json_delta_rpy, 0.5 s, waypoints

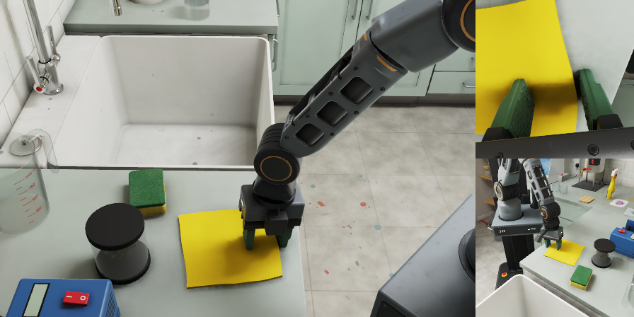R 382 228 15, 5 7 -100, -57 -82 -8, 50. Camera 5 667 709, 53 -52 -67, -70 -72 1

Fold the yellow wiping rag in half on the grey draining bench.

{"arm": {"position": {"x": 1.2, "y": 2.1, "z": -2.7}, "rotation": {"roll": 0.8, "pitch": -0.5, "yaw": 0.1}, "grip": 0.17}}
